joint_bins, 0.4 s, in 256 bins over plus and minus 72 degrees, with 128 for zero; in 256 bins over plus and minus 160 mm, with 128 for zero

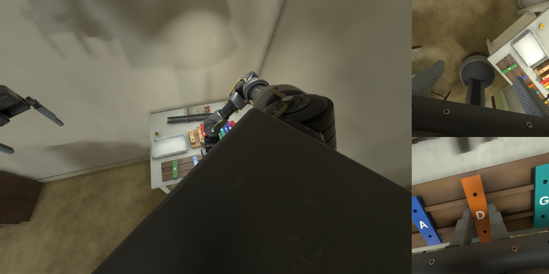R joints 52 50 -110 108 -46 -37 -8, 299 -331 29, 0 0 -100, -57 -82 0, 24. L joints 117 6 -109 71 -84 31 152, 590 102 503, 0 0 -100, 0 -100 0, 110. Torso joints 915. Base. Head -49 57. Camera 96 -53 817, 36 -41 -84, -75 -66 0

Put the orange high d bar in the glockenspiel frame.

133 131 129 137 119 127 136 1 128 128 128 128 128 128 128 255 128 128 128 128 128 128
